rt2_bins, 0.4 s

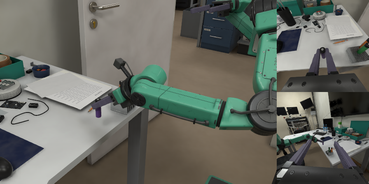R 345 -76 346, 38 92 -7, 90 -38 -22, 80. L 493 362 101, 81 0 -59, 0 -100 0, 17. Camera 0 953 550, 45 -76 -47, -85 -52 4

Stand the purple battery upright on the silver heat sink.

0 128 128 128 128 128 128 0 126 97 129 128 128 118 255
